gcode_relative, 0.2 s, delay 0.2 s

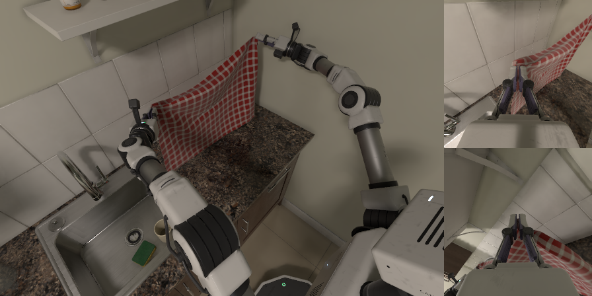R 813 -576 1389, 97 20 12, 22 -61 -76, 3. L 817 -2 1335, 70 -68 -21, -69 -72 0, 3. Camera 232 249 1835, 46 -45 -76, -72 -69 -3

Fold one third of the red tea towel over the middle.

T1 G91 G1 X-41.8 Y-4.2 Z-24.2 A-3.1 B8.4 C-1.1 S6.1
T2 G91 G1 X-40.3 Y-4.5 Z-23.3 A1.3 B1.4 C-6.3 S0.0
